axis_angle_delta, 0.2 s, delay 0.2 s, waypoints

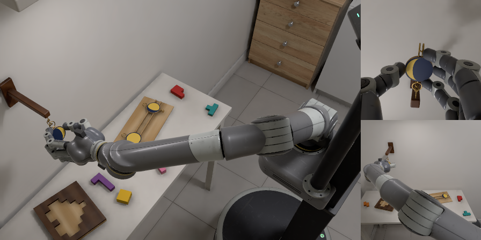R 620 632 454, 94 11 -34, -13 99 -4, 47, tips 0 -39 176, 30 12 178, 0 32 177, -30 12 179. Base. Camera -110 957 1434, 39 -49 -78, -76 -64 2

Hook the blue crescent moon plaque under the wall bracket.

position: 0.6 0.1 -0.4; rotation: -0.20 -0.95 0.23 0.7; gripper: 3.3; thumb: 0.0 1.1 -0.2; index: 0.0 -0.6 -0.2; middle: 0.0 0.0 0.0; ring: 0.0 -0.8 -0.3
base: 0.0 0.0 0.0
